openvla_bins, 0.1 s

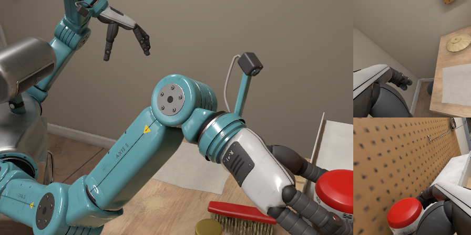R 177 97 354, 92 40 4, -17 48 -86, 55, tips 16 13 124, 21 82 125, 4 83 125. L -143 -183 973, 5 88 48, -95 19 -25, 96, tips 15 12 123, 21 -106 124, 4 -106 125. Camera 642, -5 -88 -48

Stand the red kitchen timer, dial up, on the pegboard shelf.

128 129 128 128 128 128 107 128 128 128 128 128 128 128 128 128 128 128 128 128 128 128 255 128 128 128 128 128 128 128 128 128
